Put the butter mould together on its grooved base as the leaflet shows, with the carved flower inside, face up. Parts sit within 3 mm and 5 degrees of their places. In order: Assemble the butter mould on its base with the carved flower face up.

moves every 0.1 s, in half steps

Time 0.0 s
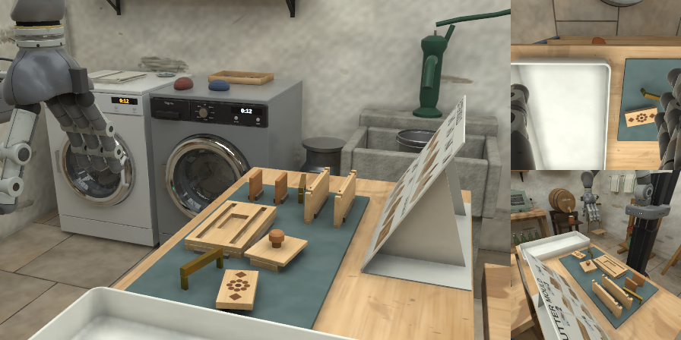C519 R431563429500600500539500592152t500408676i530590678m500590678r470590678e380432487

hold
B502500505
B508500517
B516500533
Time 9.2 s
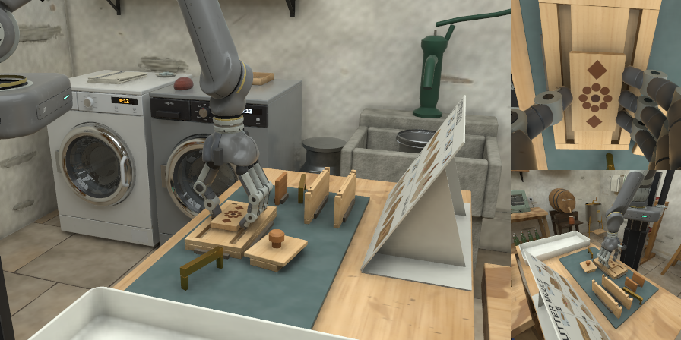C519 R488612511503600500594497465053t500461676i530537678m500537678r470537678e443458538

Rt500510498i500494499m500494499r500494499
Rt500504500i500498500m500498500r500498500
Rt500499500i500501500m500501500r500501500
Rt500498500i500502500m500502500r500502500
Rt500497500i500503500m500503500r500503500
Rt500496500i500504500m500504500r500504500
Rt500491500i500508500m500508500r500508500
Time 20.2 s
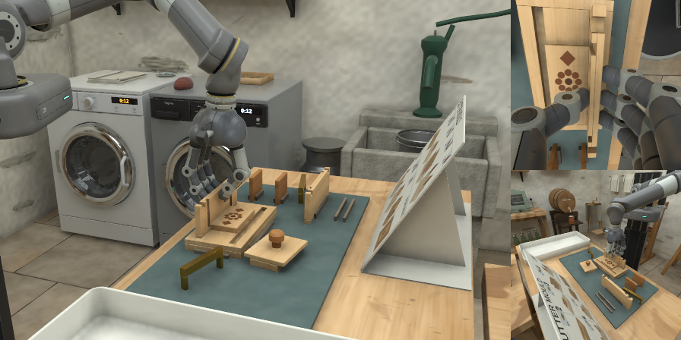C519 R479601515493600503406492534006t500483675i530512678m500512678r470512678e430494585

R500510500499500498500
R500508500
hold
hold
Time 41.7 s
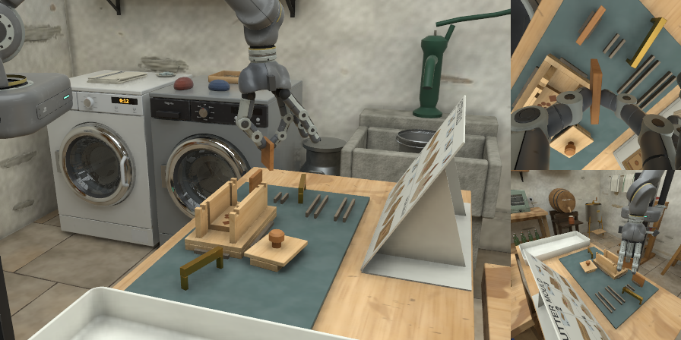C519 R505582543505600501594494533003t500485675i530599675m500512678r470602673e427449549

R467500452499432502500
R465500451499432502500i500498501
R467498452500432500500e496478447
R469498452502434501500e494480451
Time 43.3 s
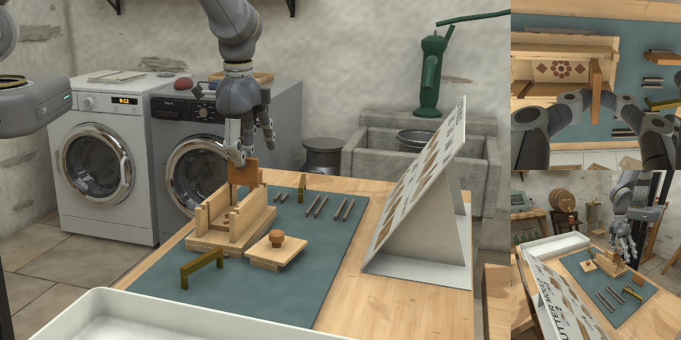C519 R493587525503600507534492594003t500485675i530597676m500512678r470599675e428441527

R500506500
R500504500
R500502500
hold
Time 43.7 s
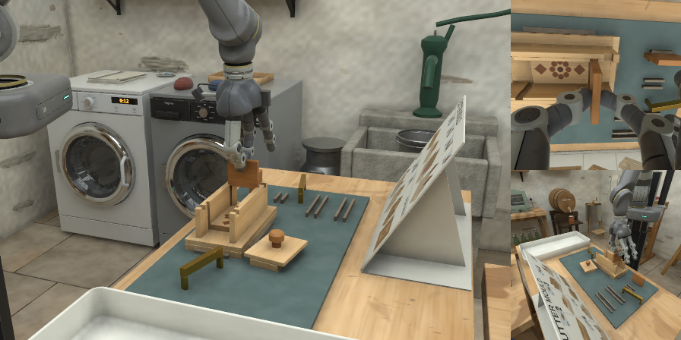C519 R493588525503600507534492594003t500485675i530597676m500512678r470599675e429442527

hold
R500516500
R500534500
R500544500
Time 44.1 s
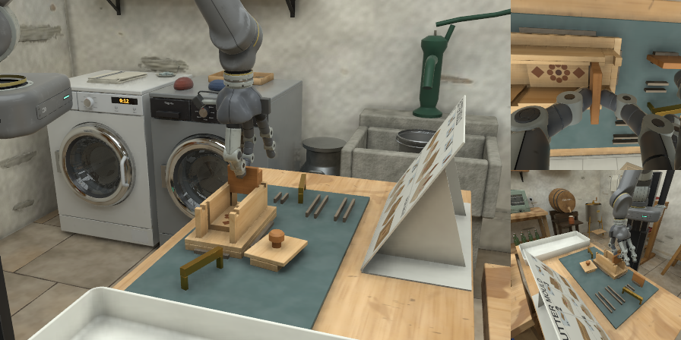C519 R493593525503600507534492594003t500485675i530597676m500512678r470599675e432444527

R500544500
R500536500
R500526500
R500520500
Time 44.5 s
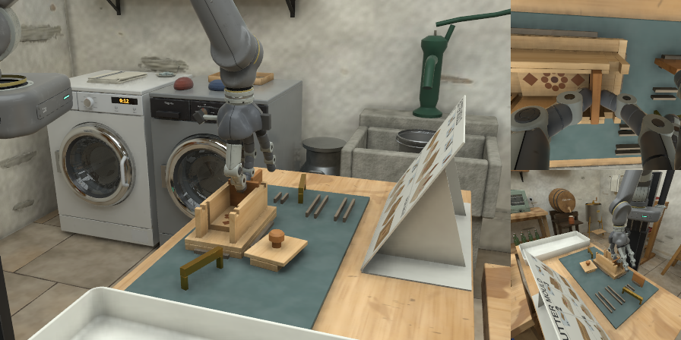C519 R493601525503600507535492594003t500485675i530597676m500512678r470599675e437448527

R500518500
R500510500
hold
hold
Rt500509496m500485493
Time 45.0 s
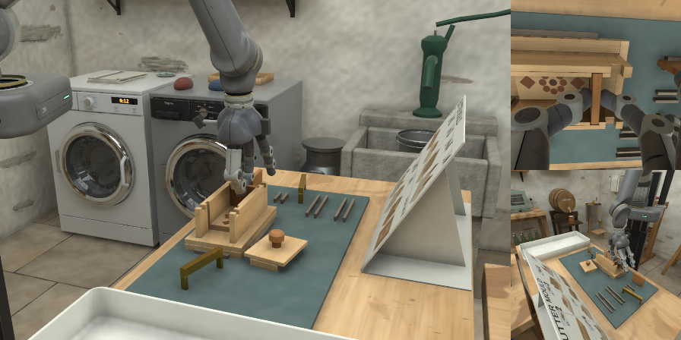C519 R493602525503600507534492594003t500485675i530597676m500512678r470599675e439450527

Rt500500499m500499500
Rt500498500m500501500
Rt500497500m500503500
Rt500497500m500503500
Rt500492500i500508496m500508500r500507496
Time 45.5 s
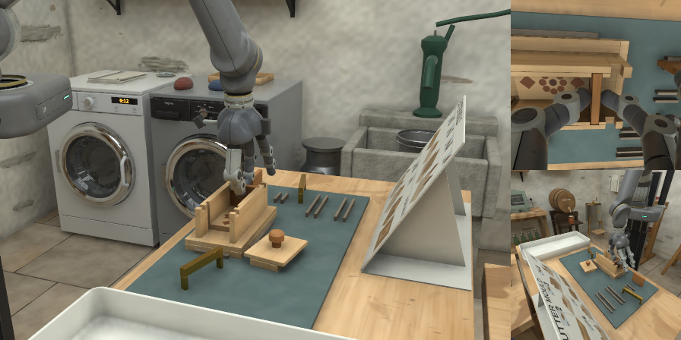C519 R493602525503600507534492594011t500482676i530597676m500516678r470599675e439450527

Rt500492500i500516491m500508500r500514491
Rt500494500i500521487r500514491
Ri500517488r500514490
Ri500513490r500513490
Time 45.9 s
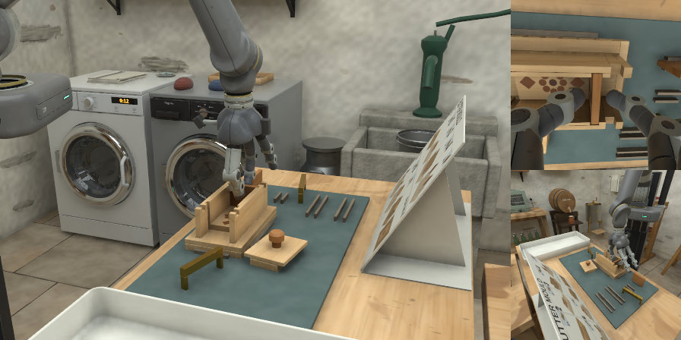C519 R493602525503600507534492594024t500475676i530618663m500523678r470615665e439450527

Rr500511491
Ri500505495
hold
Ri500504497
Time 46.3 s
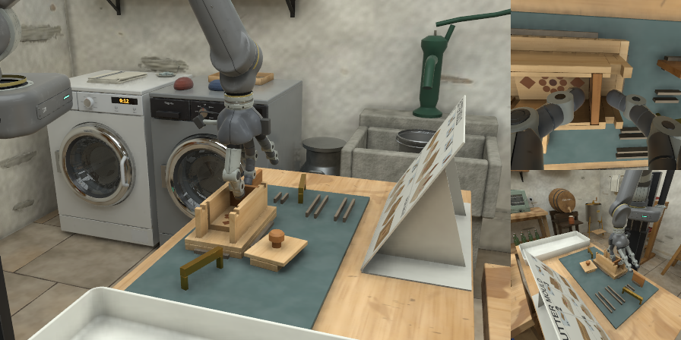C519 R493602525503600507534492594025t500475676i530620661m500523678r470624657e439450527

Ri500503497
R500492500i500505496
R500476500i500502498
R500462506500508500500
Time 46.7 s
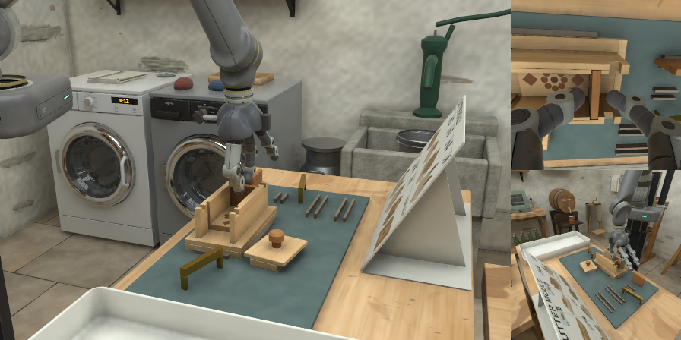C519 R493599525503600507535492593025t500475676i530624657m500523678r470624657e437448527

R503454519500524500500
R505462535499540502500e468488549
R508482546497552503500
R511496553497560503500
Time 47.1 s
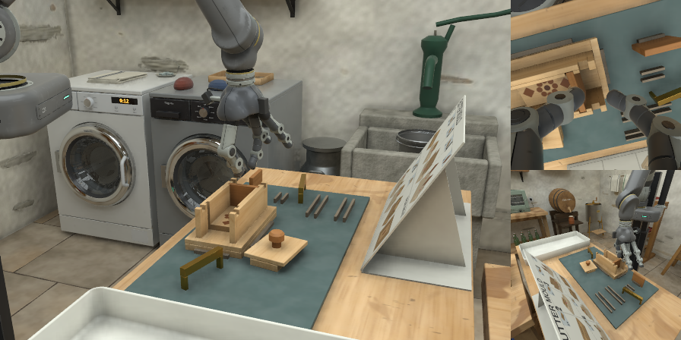C519 R494592533504600505564493576025t500475676i530625657m500523678r470624657e431446536

R511500551499562502500
R509500550499562502500
R507500552499562502500
R509500552498562499500
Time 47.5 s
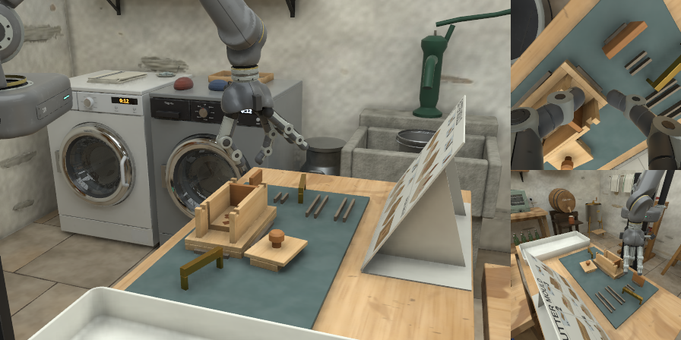C519 R497592545505600503593495536025t500475676i530625657m500523678r470624657e428450549

R509500550498562499500
R509502552500562500500e478530567
R509504552501562498500
R508512548499558498500
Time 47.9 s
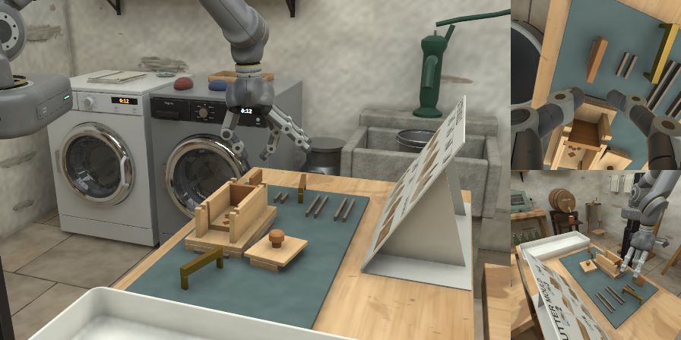C519 R499593556506600499599494489025t500475676i530625657m500523678r470624657e423456564

R508526541499550498500
R504534530501536498500
R504534516501520498500
R501526504
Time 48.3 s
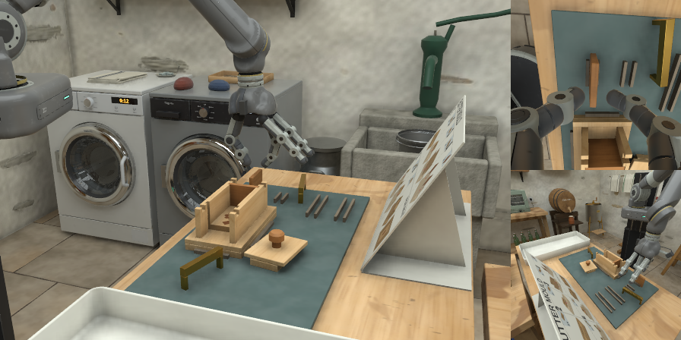C519 R500600562506600497594493466025t500475676i530625657m500523678r470624657e423464573

hold
R500502500502500501500
R500498500
hold
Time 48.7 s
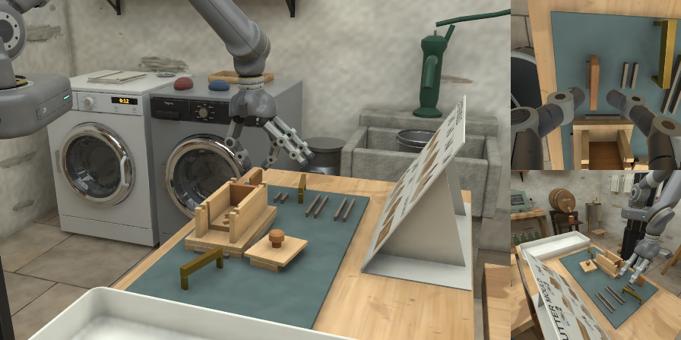C519 R500601562506600498594494465025t500475676i530625657m500523678r470624657e424465573

R498508499
R498522499
R501530498
R500532500
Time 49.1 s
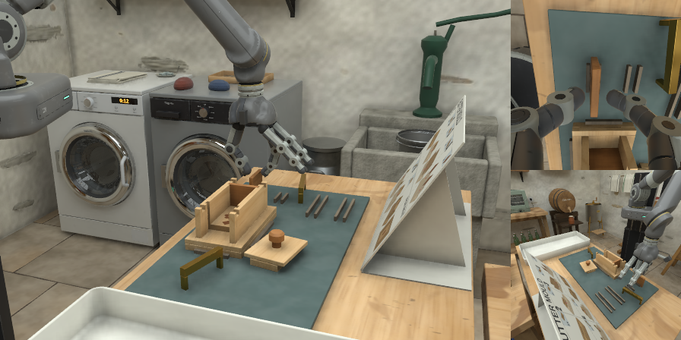C519 R500606562506600498594494466025t500475676i530625657m500523678r470624657e425467573

R500524500
hold
hold
hold
hold
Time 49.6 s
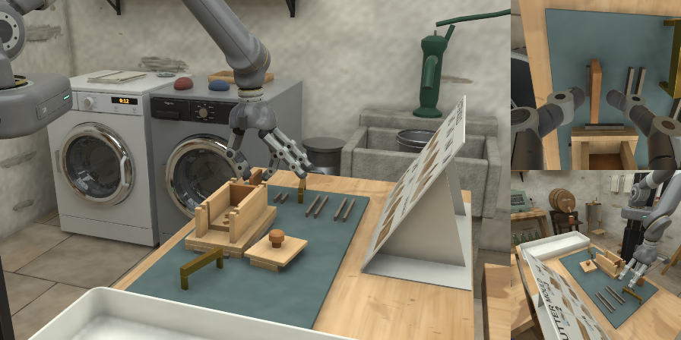C519 R500608562506600498594494466025t500475676i530625657m500523678r470624657e427469573

Rt500505500m500495500
hold
Rm500495500
Rt500505500m500495500
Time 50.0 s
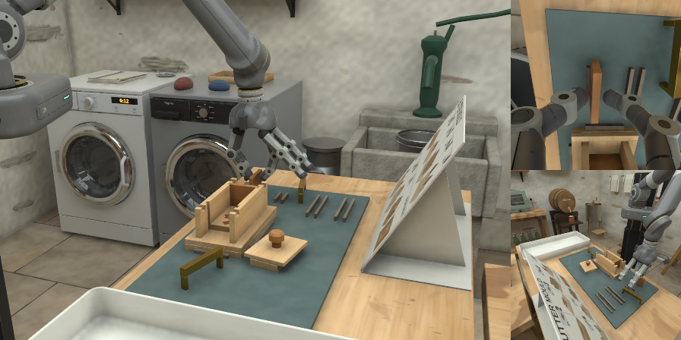C519 R500608562506600498594494466016t500479676i530625657m500518678r470624657e427469573

Rt500504500m500495500
Rt500504500m500495500
Rt500504500m500495500
Rt500504500m500495500
Rt500502499m500495498
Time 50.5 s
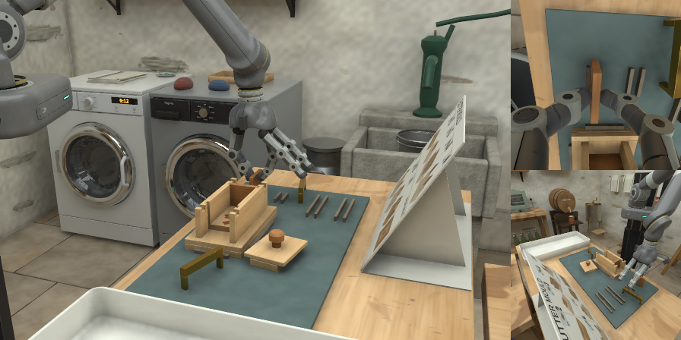C519 R500608562506600498594494466007t500483676i530625657m500513679r470624657e427469573

Rt500509496i500494505m500484493r500495504
Rt500516492i500493506m500475486r500493506
Rt500518491i500493506m500473485r500493506
R500490500t500518492i500492506m500473486r500492506
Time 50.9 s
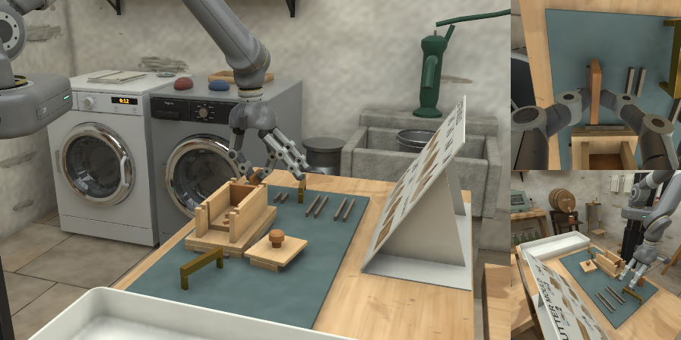C519 R500608562506600498594494466003t500485675i530618662m500511677r470618663e427469573

R500474500i500492506r500492506
R498452499i500492506r500492506e475476500
R499432498i500492505r500492505
R498420493500504500500i500492505r500492505
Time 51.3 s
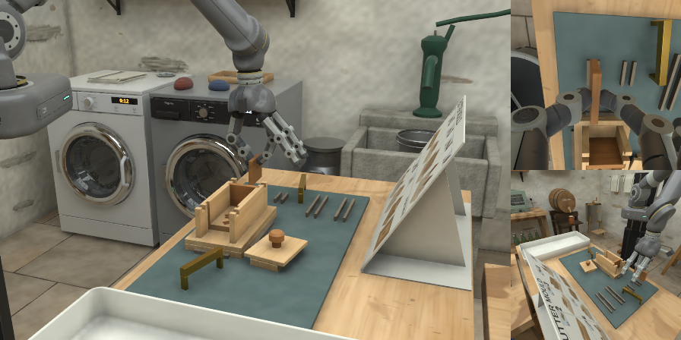C519 R499596562506600498593493465003t500485675i530608669m500511677r470608670e422463573

R495418480499514502500i500492505r500492505
R490432458499530502500i500492505r500492505
R485456432501548502500
R479478416501558502500e495490495
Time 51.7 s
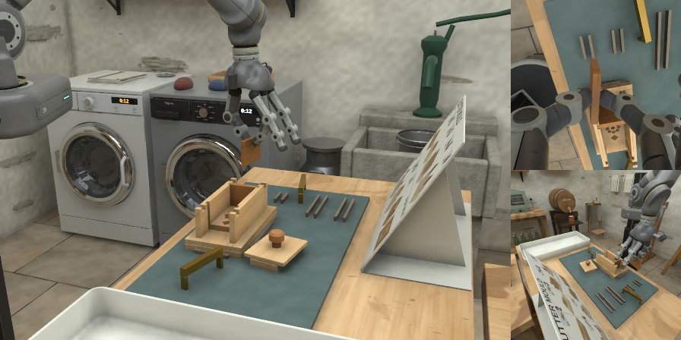C519 R497583550505600498580495440003t500485675i530600674m500511677r470600675e416455569

R479492407499564502500e502500501
R477500407499566502500e511506499
R477502407499564502500e515508498
R477500407499564502500e517510498
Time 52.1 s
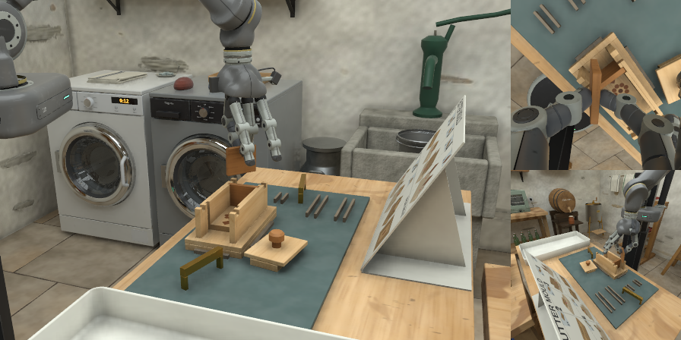C519 R491582529502600496541496409003t500485675i530599675m500511677r470599675e418455568

R475500406499566502500e521514499
R475500406498566499500e525518498
R477500407498564499500e528518495
R478500413498558501500e533522494
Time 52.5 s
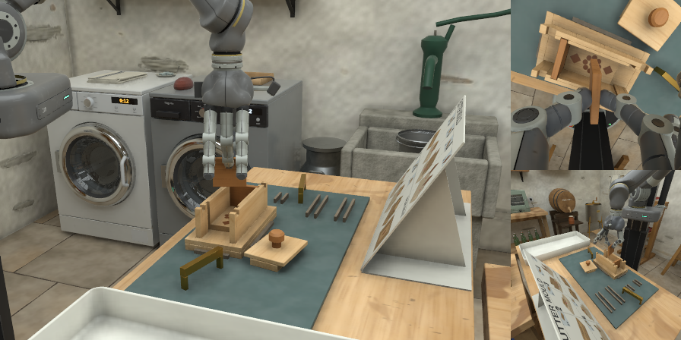C519 R486582509500600495491495400003t500485675i530599675m500511677r470599675e423458567

R481500424498552501500
R486504443498540499500
R492516467498522499500
R497516487498508501500
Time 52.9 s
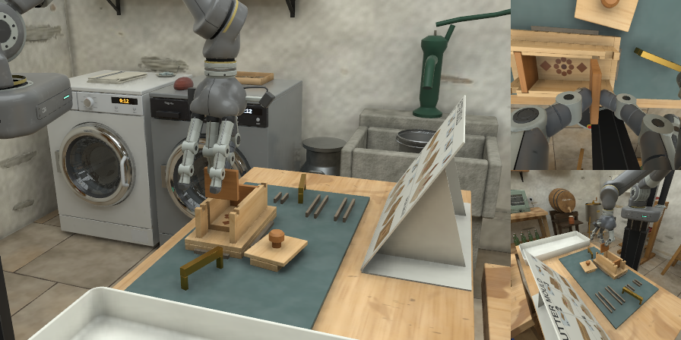C519 R483585498498600495467494406003t500485675i530599675m500511677r470599675e429462565

R499508496498502499500
hold
hold
R500500500
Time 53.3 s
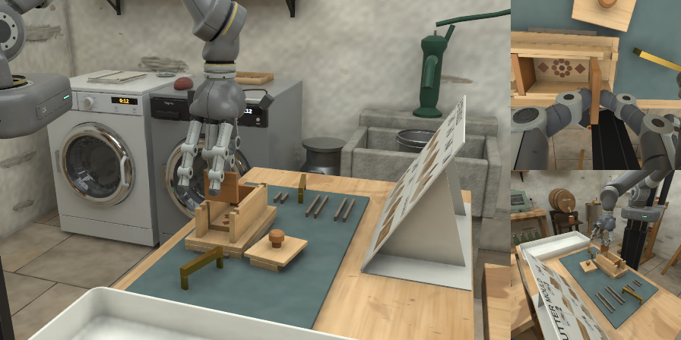C519 R483585498499600494466494406003t500485675i530599675m500511677r470599675e430463566

R502502501
R500506500498500501500
R500508500
R500508500498500501500
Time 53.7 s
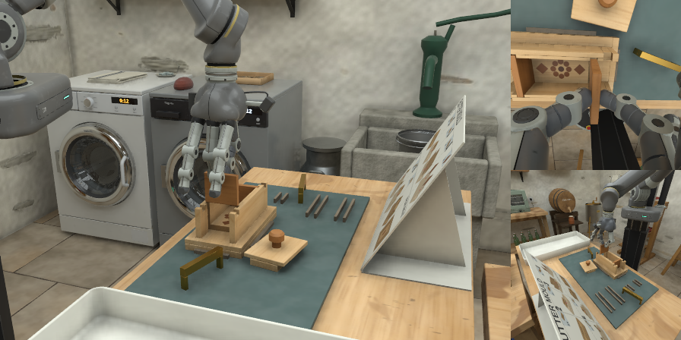C519 R483586498498600493466493406003t500485675i530599675m500511677r470599675e430465566

R500506500
R500506500
R500506500
hold
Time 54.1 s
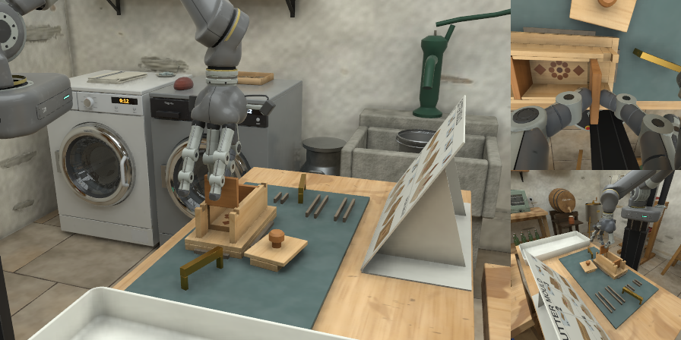C519 R483588498497600492466492406003t500485675i530599675m500511677r470599675e431466567

hold
hold
R500516500
R500534500
R500544500
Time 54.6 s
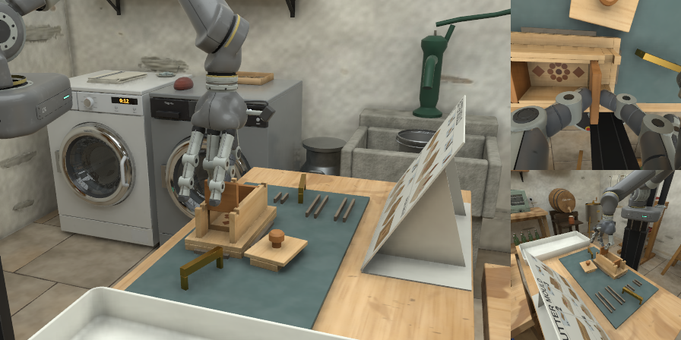C519 R483592498497600492466492406003t500485675i530599675m500511677r470599675e433468567

R500546500
R500536500501500498500
R500526500
R498520499
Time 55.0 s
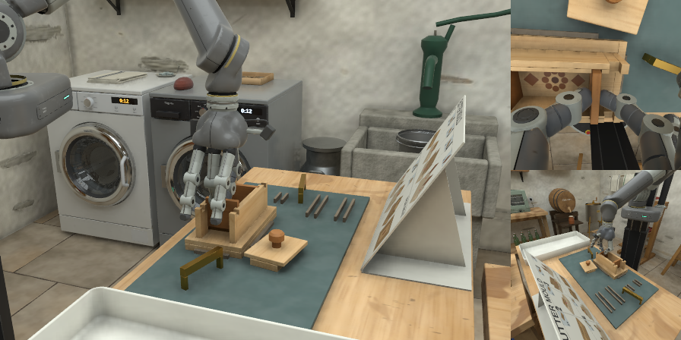C519 R483600498498600493466492406003t500485675i530599675m500511677r470599675e437472566

R501518498
R500510500
hold
hold
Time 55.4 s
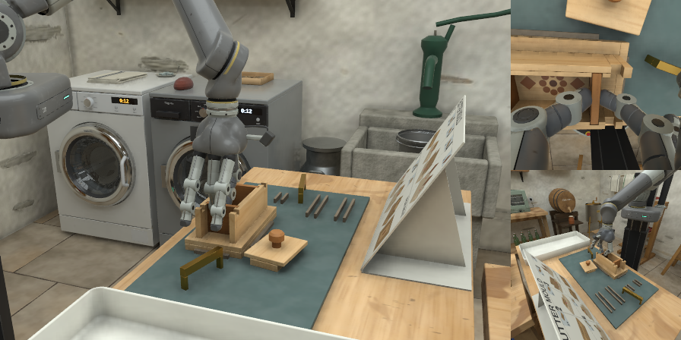C519 R483602498498600493466492406003t500485675i530599675m500512677r470599675e438473566

hold
R500502500t500513494m500479490
Rt500504498m500493497
Rt500499500m500501500
Rt500498500m500502500
Rt500497500m500503500
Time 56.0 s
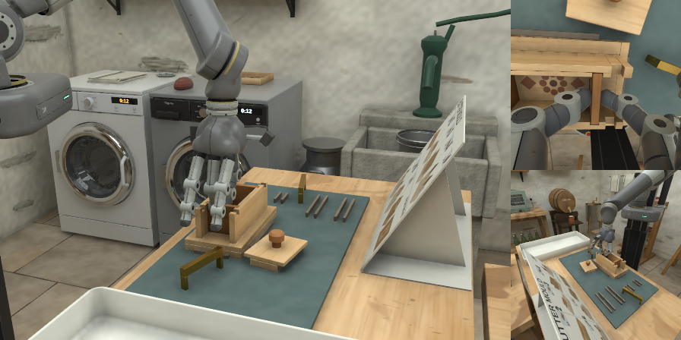C519 R483603498498600493466492406008t500483675i530599675m500514678r470599675e438473566

Rt500496500m500503500
Rt500491500i500512492m500509500r500512492
Rt500493501i500515491m500508500r500519488
Rt500495501i500516490r500519487
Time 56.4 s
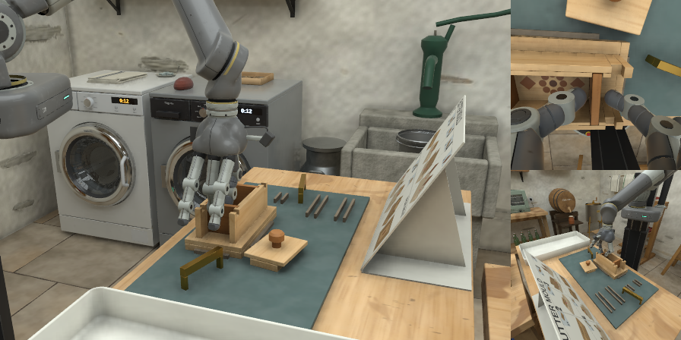C519 R483603498498600493466492406022t500476675i530611668m500522678r470612667e438474566

Ri500515489r500514489
Ri500508493
Rr500507494
Ri500505496r500508493
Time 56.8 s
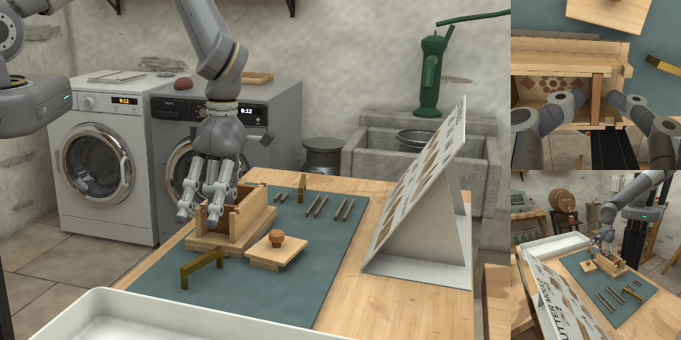C519 R483603498498600493466492406025t500475676i530617663m500523678r470618663e438474566

Ri500505496
hold
R500498500t500495500i500505496m500504500r500505496
R500488500t500487500m500513500
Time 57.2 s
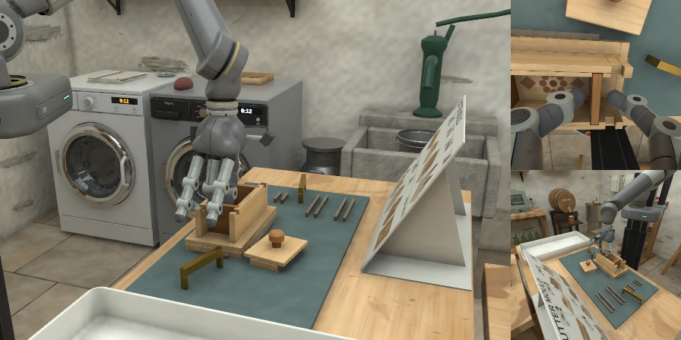C519 R483602498498600493466492406028t500473676i530622659m500525678r470623659e438474566

R501474498t500479500m500521500e489490503
R498460491500502500500t500474500i500503497m500526500r500501499
R495454480500506500500t500471500m500528500
R491466456502512499500t500472500m500527500
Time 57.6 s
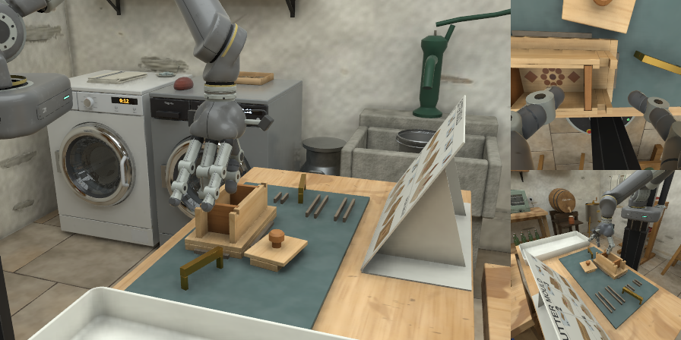C519 R483594495499600493463493407085t500446677i530623659m500554678r470625657e435469566

R487486432504516499500
R484496419504518499500
R482500419502520499500
R483504423502520499500
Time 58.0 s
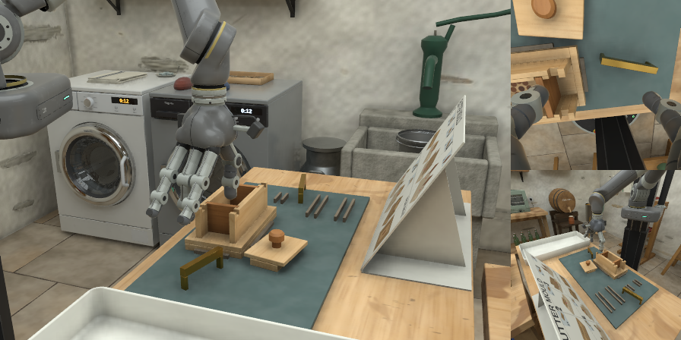C519 R479593477499600496450496413113t500431676i530622659m500568678r470625657e442467554

R484508427502518499500e540514453
R487522439502514499500
R490534454502512501500
R494542469500508500500
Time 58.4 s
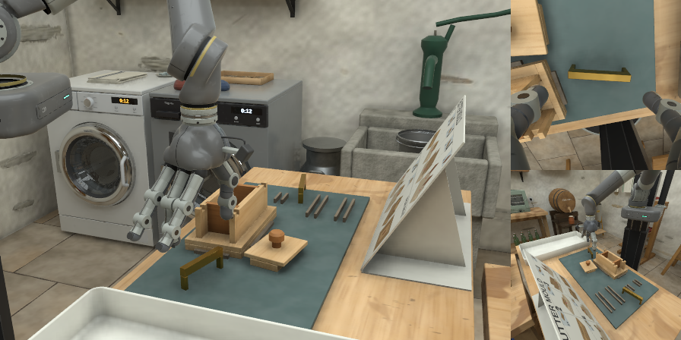C519 R476599465498600498441498419114t500431676i530622659m500568678r470625657e451472544

R496542482
R498536493498502499500
R501524498
R499514502
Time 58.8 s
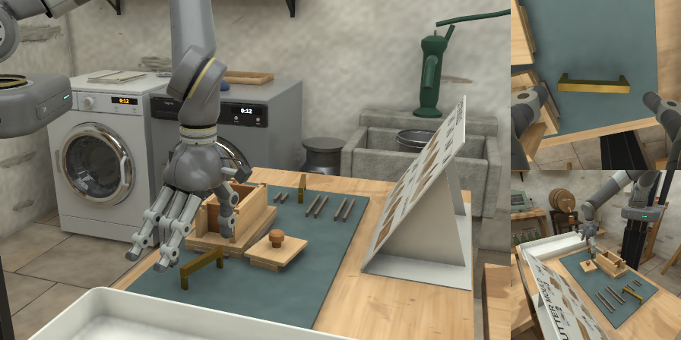C519 R476606464499600498440497420114t500431676i530622659m500568678r470625657e455477541

R500504500501500498500
hold
R500498500
hold
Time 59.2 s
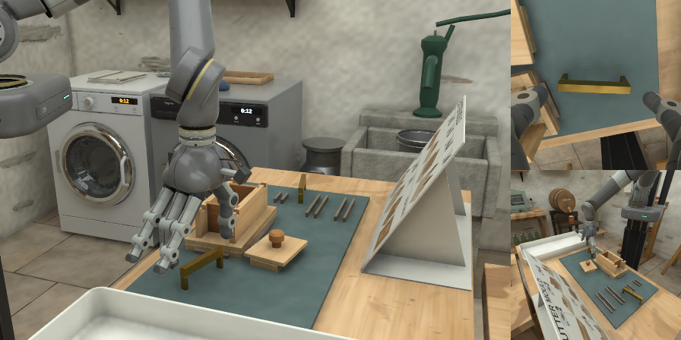C519 R476606464499600498440498420114t500431676i530622659m500568678r470625657e455477541

hold
R498514499
R498530499
R500534500
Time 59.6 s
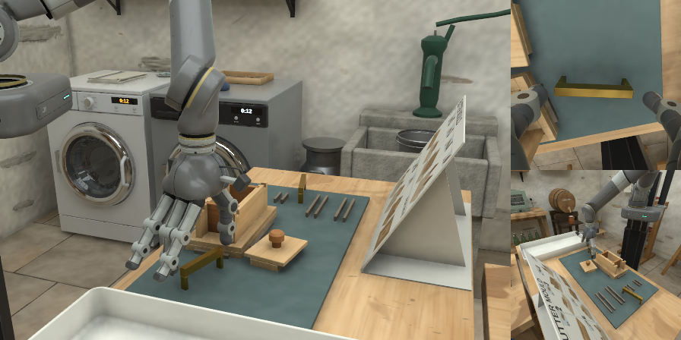C519 R476610464499600498440498420114t500431676i530622659m500568678r470625657e456479540

R500530500
R500516500
R500504500
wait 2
Rt500506500i500502498m500495500
